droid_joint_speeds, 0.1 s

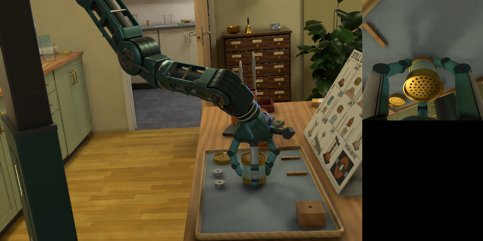R joints 70 33 51 38 -68 108, 313 -450 35, -1 0 -100, -99 13 1, 53, tips 0 -34 152, 30 17 152, -31 18 152. Torso joints 843. Base. Camera -284 -1184 484, 46 83 -30, 86 -50 -9

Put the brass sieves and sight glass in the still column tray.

[0.00, 0.04, -0.22, 0.05, 0.14, -0.12, 0.74, 0.000, 0.000, 0.000, 0.000, 0.000, 0.000, 0.000, 0.000, 0.000, 0.000, 0.000, 0.000, 0.00]
